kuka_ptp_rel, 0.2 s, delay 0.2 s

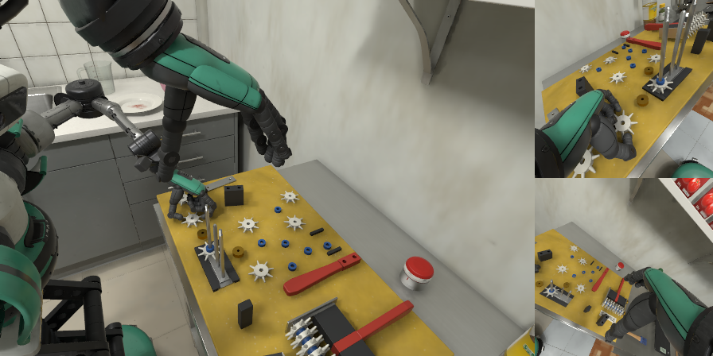R joints 17 130 37 92 -56 89 -155, 395 -303 434, 0 0 -100, 100 0 0, 96, tips 15 -12 123, 21 106 124, 4 106 125, -13 107 122, -28 104 102. L joints 106 51 -96 129 70 -51 71, 423 -4 60, -15 -34 -93, -92 39 1, 29, tips 16 -17 107, 16 -77 107, 6 -44 74, -10 -40 65, -22 -39 59. Torso joints 215. Base. Camera 299 -564 613, 42 69 -59, 87 -49 6

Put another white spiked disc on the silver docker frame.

R: PTP_REL {A1 -0.20, A2 0.00, A3 -0.05, A4 -0.15, A5 -0.03, A6 -0.10, A7 -0.13}
L: PTP_REL {A1 -0.27, A2 -0.23, A3 -0.15, A4 -0.20, A5 -0.36, A6 0.11, A7 0.13}
L: GRIP(19.7)
L: SET_thumb({thumb_x 0.9, thumb_y -1.0, thumb_z 0.0})
L: SET_index({index_x 1.3, index_y 2.7, index_z 0.1})
